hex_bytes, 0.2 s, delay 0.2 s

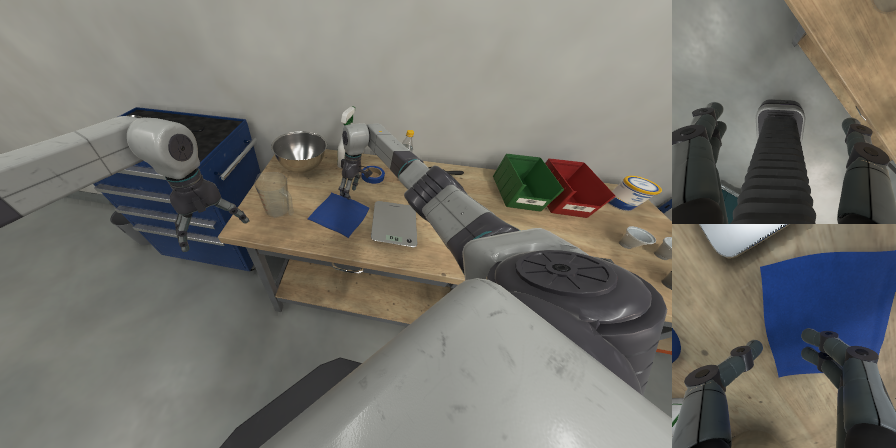R 70 612 726, 0 100 -1, -55 -1 -84, 43, tips 0 -33 145, 12 27 146, -12 27 146. L -294 447 372, 0 100 0, 83 0 56, 126, tips 0 75 145, 12 -74 147, -12 -74 147. Camera 683, 1 75 67, 100 -2 0

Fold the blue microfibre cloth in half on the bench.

7F97FF8288057FB7ECAB78008008008008008008008008008007FF800800800800000800800800800800800800800800
